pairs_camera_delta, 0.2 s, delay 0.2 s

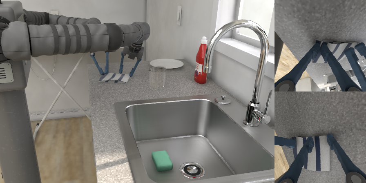R -57 -106 1377, -28 70 65, 95 29 10, 39. L -175 -102 1386, 24 97 0, 96 -23 -12, 5. Camera 1373, 0 -92 -39

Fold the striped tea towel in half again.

R: position x=-1 y=+2 z=+1 rotation rx=-0.1 ry=-0.2 rz=+0.3 grip=+1 | L: position x=+0 y=-1 z=+1 rotation rx=+0.0 ry=-0.8 rz=+1.9 grip=+12
